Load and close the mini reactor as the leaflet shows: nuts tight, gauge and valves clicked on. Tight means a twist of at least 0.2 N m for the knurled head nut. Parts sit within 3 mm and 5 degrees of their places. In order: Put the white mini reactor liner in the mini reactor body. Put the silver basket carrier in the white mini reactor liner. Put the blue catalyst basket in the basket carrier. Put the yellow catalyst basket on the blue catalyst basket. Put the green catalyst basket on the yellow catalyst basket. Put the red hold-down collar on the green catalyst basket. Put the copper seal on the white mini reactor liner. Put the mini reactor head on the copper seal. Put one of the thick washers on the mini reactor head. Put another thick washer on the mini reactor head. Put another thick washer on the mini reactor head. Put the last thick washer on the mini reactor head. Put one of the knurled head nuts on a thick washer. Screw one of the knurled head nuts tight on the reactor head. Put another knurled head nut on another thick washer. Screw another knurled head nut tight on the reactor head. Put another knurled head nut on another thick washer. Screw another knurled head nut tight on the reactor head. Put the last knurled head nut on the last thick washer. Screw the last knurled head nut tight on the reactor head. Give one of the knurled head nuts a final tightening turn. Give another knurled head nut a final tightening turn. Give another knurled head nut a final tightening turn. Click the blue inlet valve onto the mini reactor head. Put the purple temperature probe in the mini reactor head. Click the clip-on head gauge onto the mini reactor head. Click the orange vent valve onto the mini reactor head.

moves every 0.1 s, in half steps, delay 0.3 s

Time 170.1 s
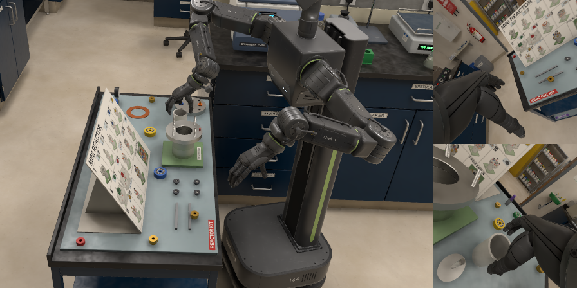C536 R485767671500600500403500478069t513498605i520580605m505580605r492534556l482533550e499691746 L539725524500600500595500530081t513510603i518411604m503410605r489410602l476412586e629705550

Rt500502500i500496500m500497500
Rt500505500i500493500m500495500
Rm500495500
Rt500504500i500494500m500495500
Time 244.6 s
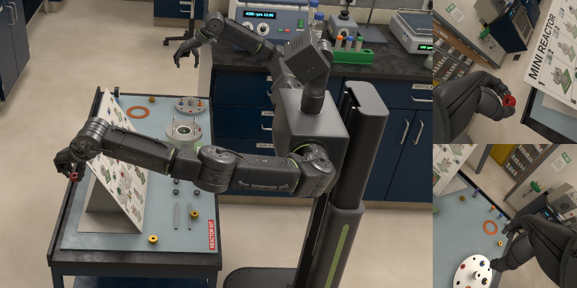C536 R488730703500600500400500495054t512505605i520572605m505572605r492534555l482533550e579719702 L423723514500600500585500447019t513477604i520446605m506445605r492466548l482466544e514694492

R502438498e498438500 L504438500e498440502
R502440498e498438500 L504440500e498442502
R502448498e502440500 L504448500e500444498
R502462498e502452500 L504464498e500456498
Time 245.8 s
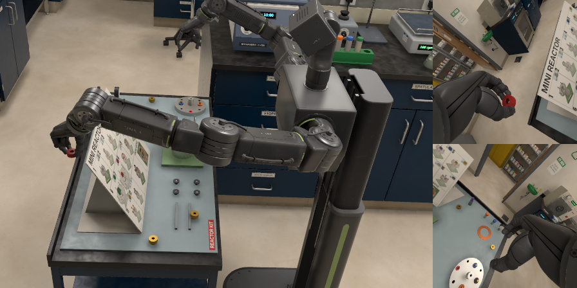C536 R488712703500600500400500495054t512505605i520572605m505572605r492534555l482533550e579698702 L423705514500600500585500447019t513477604i520446605m505445605r492465547l482465543e514674492

B500486500
B501475500
B501465500
B501456500
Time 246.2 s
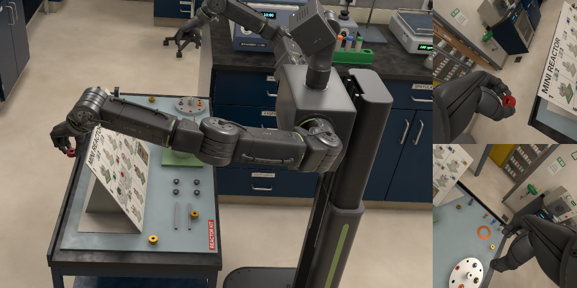C536 R488711703500600500400500495054t512505605i520572605m505572605r492534555l482533550e579698703 L423705515500600500585500447019t513477604i521446605m505445605r492465547l482465543e514674493

R501502508 B501448499
B501443499
B501441500
B502441500
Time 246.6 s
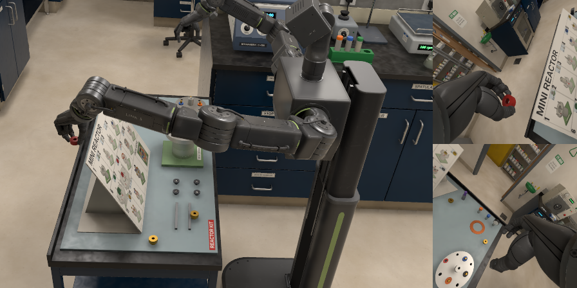C536 R487711720500600500400500495054t512505605i520572605m505572605r492534555l482533550e578698716 L421705531500600500585500447019t513477604i521446605m505445605r492465547l482465543e513674506

B502442500
B501446500
B501453500
B501462499
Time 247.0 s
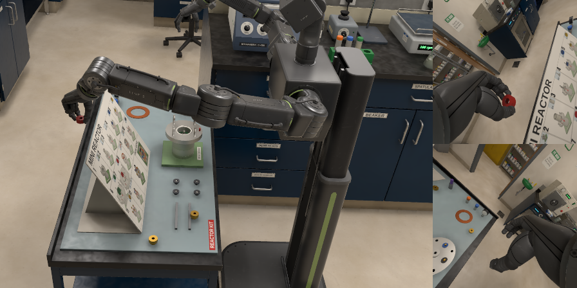C536 R485712745500600500400500495054t512505605i520572605m505572605r492534555l482533550e576698741 L420705557500600500584500446019t513477604i521446605m505445605r492465547l482465543e511674531

B501471499
B500482500
hold
R503496494
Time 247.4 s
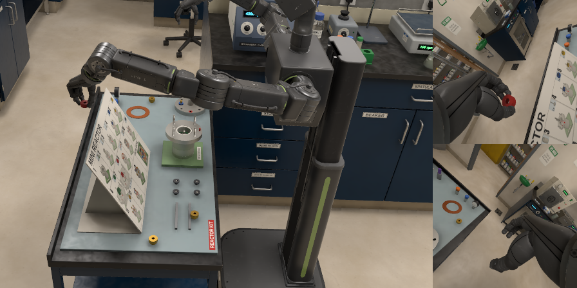C536 R484712765500600500400500495054t512505605i520572605m505572605r492534555l482533550e575698761 L418705576500600500584500446019t513477604i521446605m505445605r492465547l482465543e510674551

hold
hold
hold
hold
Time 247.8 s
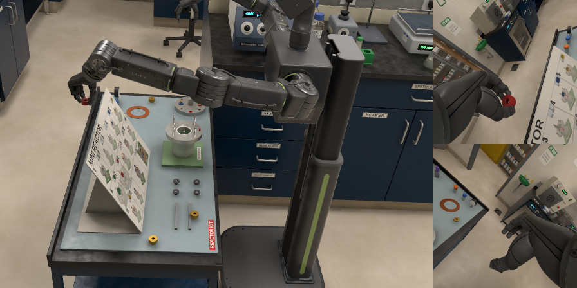C536 R484711766500600500400500495054t512505605i520572605m505572605r492534555l482533550e575698766 L418705578500600500584500446019t513477604i521446605m505445605r492465547l482465543e509674556

hold
hold
hold
hold
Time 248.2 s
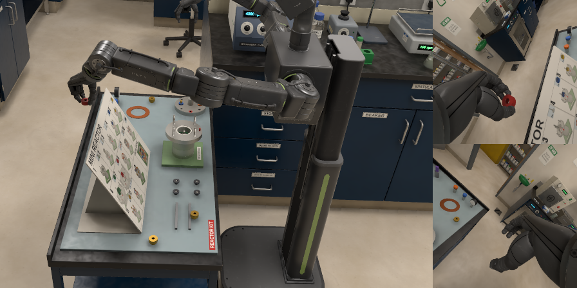C536 R484712767500600500400500495054t512505605i520572605m505572605r492534555l482533550e575698766 L418705579500600500584500446019t513477604i521446605m505445605r492465547l482465543e509674556

hold
R504500496 L506500501
R504504477 L523506511500496500500
R507510455 L545514527500490500500
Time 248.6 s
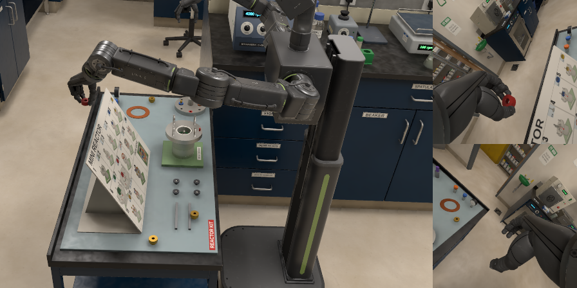C536 R484712767500600500400500495054t512505605i520572605m505572605r492534555l482533550e575698766 L418705578500600500584500446019t513477604i521446605m505445605r492465547l482465543e509674556

R508526429 L574524546500484500500
R510542408 L595534562500480500500t499491498i499504499m501505498r499499500
R511560398 L611542574502478500500e555462437
R510570396 L618546579502478500500e549458456
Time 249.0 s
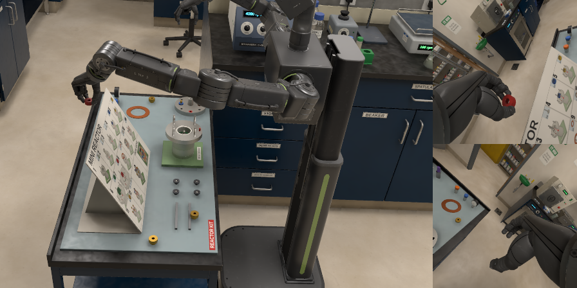C536 R484713763501600500400501495054t512505605i520572605m505572605r492534555l482533550e575698766 L421706581500600500586500449019t513477604i521446605m505445605r492465547l482465543e511673552

R510576396 L620550581502478500500e540456475
R510580396 L618552581502476500500
R511578398 L616554580502476498500t502491498
R511574404 L615554578502476498500
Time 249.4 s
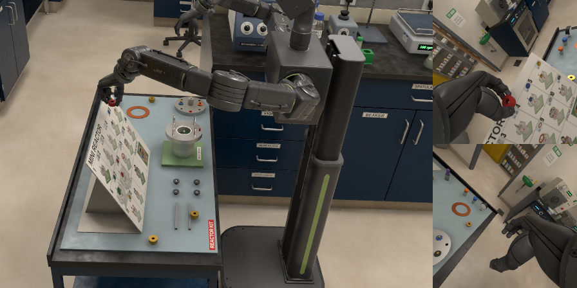C536 R485722748501600501400501496054t512505605i520572605m505572605r492534555l482533550e578700766 L438713592499600499592500460019t512477604i520446605m506445605r491464547l482465543e520667541

R509560418 L613558578502476498500
R507546435 L613560576500476500500
R505528459 L611564576500474500500e473486549
R504512477 L609568574500474500500e463492563
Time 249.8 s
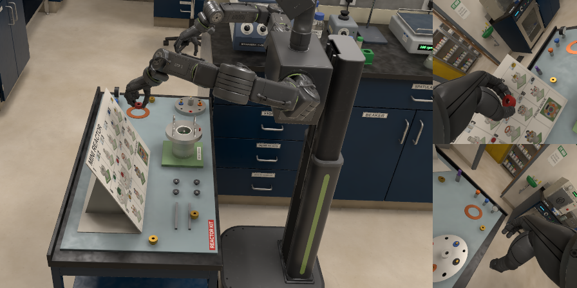C536 R486735732501600501400501496054t512506605i520572605m505572605r492534555l482533550e578699766 L456721605500600500596500472019t512477605i520446605m506446605r491464547l482465543e524661540

L605574573502474500500e454502574
L600580569502476500500e447516584
L592590562502476500500e442532591
L580594553502476500500e442544595
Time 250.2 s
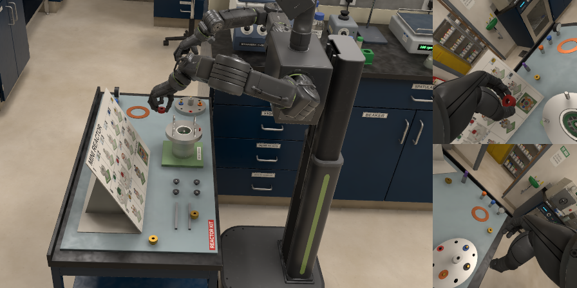C536 R487740725501600500400501495054t512506605i520572605m505572605r492534555l482533550e575698766 L474732618500600499599500486019t513477605i520446605m506446605r491464547l482465543e521659547

L561590539502480500500e452542588
L541576524502484500500e463540569
L521550512e479526543
R504498498500500502500
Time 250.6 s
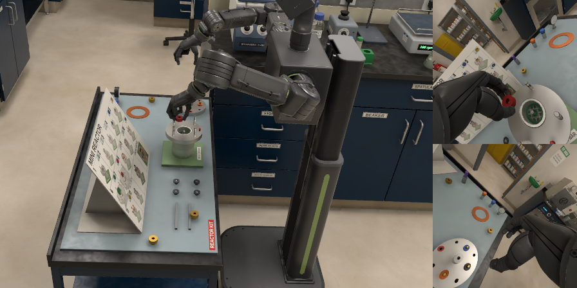C536 R487740725501600500400501495054t512506605i520572605m505572605r492534555l482533550e575698766 L488747628500600499600500499019t513477605i520446605m506446605r491464547l482465543e512663561

hold
hold
hold
hold
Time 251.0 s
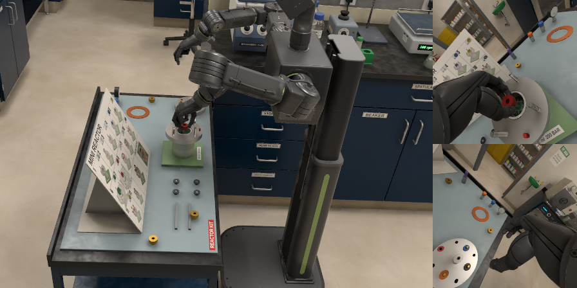C536 R487740725500600500400500495054t512506605i520572605m505572605r492534555l482533550e575698766 L491755630500600500600500505019t513477605i520446605m506446605r491464547l482465543e507668569

L502500498
L502506498
L502514498
L502518498
L502520498t501493499i499503500m499504499
L502514498500500500500t500497500i500501500m500501500
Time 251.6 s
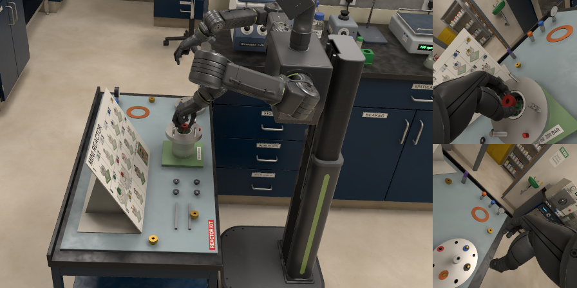C536 R487740725500600500400500495054t512506605i520572605m505572605r492534555l482533550e575698766 L491755630500600500600500505019t513477605i520446605m506446605r491464547l482465543e507668569

R502498498 Lt500501500i500499500m500499500
L502502498t500501500
Lt500502500i500498500m500498500
Lt500503500i500498500m500498500
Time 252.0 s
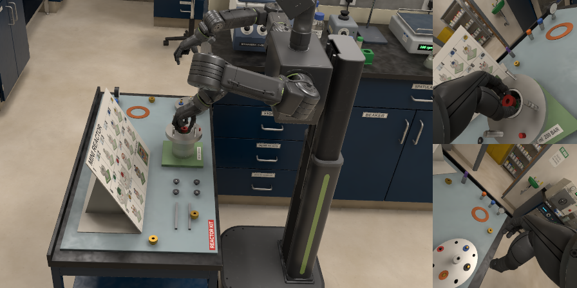C536 R487740725500600500400500495054t512506605i520572605m505572605r492534555l482533550e575698766 L491758630500600500600500505020t513478605i520446605m505445605r491464547l482465543e506670570

Lt500505500i500496500m500496500
Lt500506500m500495500
Lt500507500m501495500
Lt500508500m501494500
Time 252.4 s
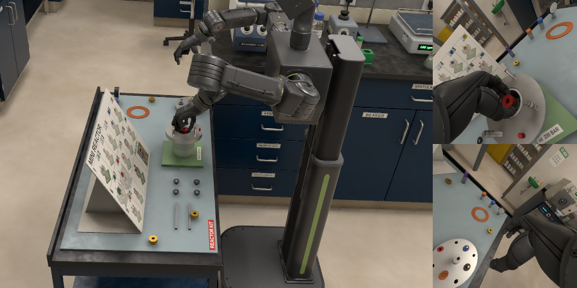C536 R487740725500600500400500495054t512506605i520572605m505572605r492534555l482533550e575698766 L491758630500600500600500505023t513479605i520443605m506443605r491464547l482465543e506671570

Lt500508500i500498500
Lt500508501m500496501
Lt500508501
Lt500509501
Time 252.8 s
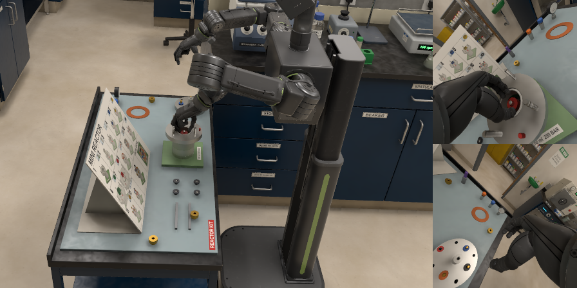C536 R487740725500600500400500495054t512506605i520572605m505572605r492534555l482533550e575698766 L491758630500600500600500505027t512480604i520441605m506441604r491464547l482465543e506670570

hold
Li501498500m500497502
Lt501510501
hold
Lm500496502
Lt501510501i500498500
hold
Ri500501500 Lt501510501
Rt500497500i498505501m499491498 Lt501511501
Rt500491500i496510500m499472483
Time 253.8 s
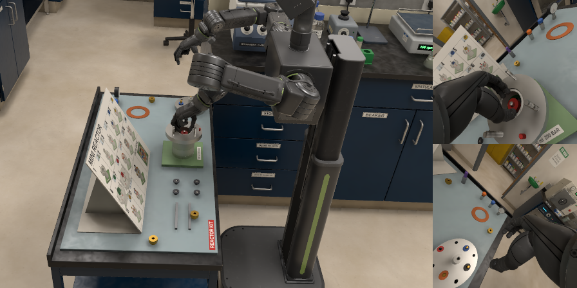C536 R487740725500600500400500495054t512506605i520572605m505572605r492534555l482533550e575698766 L491758630500600500600500505029t513482604i521440605m506441605r491464547l482465543e506670570

Rt500488500i495513499m500467467 Li500498501m500494502
Rt501491500i495508499m501477466 Lm500494501
Rt501492498
Rt500495499i498502499m500498491 Lt501512500
Rm500499495
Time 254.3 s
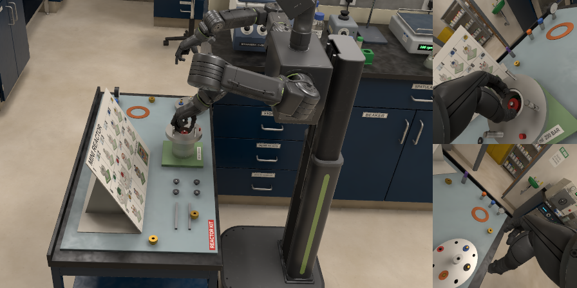C536 R487740725500600500400500495054t512497605i516583605m504545587r492534555l482533550e575698766 L491758630500600500600500505029t513482604i520440605m506441605r491464547l482465543e506670570

Ri500502499m500500496
hold
R493506491500508500500t500505502i500491499 L504492498
R478518480500520498500t500509500i500484491 L504468496
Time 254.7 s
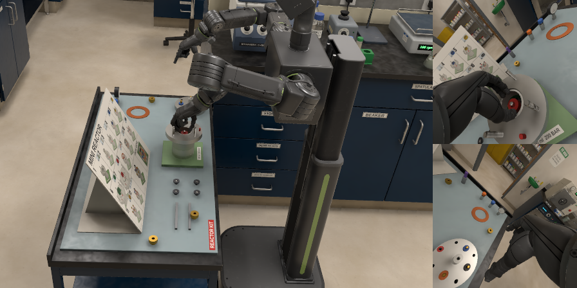C536 R487740725500600500400500495060t513489603i513588604m505536565r492534555l482533550e575698766 L491758630500600500600500505030t513483604i520441605m506440605r491464547l482465543e506670570

R462530466500534498500t500512495i500484487 L504440485t501511501i501497500e523454475
R451538457500544500500t500510493i500489489 L504416467t500495500i499501500m499502500r500502508l501502507
R446544452500550500500i501490496 L505410441t500485499i499505500m499506499r500502506l501502506
R444546450500550500500i501491499 L506416413t499495500i499501500m500503500r500501507l500501506
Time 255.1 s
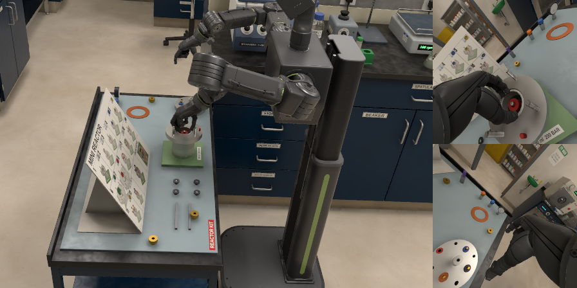C536 R486741725500600500400500499052t512493604i513577602m505536563r492534555l482533550e573698766 L491757630500600500600500505040t513490605i520439605m506436606r491464547l482465543e507669569

R442548448500552500500t500497490i501495500 L507430386t499499500m500501500e581460376
R442548448500552500500t499501489i500497500 L508448370t499500500e593476363
R442548450500552502500t500509492 L510462360t500498500e607496357
R444550450500552500500t501511495i500499500e376492431 L510476356e614532350
